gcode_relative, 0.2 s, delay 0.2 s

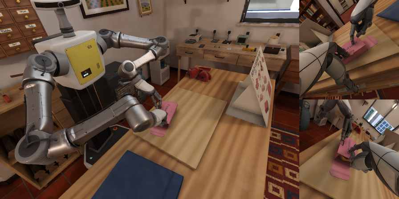R 628 -139 53, 3 16 -99, 17 97 16, 0, tips 27 85 102, 30 119 131, 5 44 70, -11 41 63. L 518 -20 73, 2 0 -100, -100 -1 -2, 104, tips 9 10 133, 25 -109 136, 6 -114 135, -11 -114 131. Base. Camera 824 -561 581, -38 70 -61, 90 42 -8

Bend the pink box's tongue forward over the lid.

T1 G91 G1 X1.7 Y0.0 Z-0.8
T1 M100 (index) 1.1 -0.6 0.7
T2 G91 G1 X5.2 Y-0.7 Z-2.9
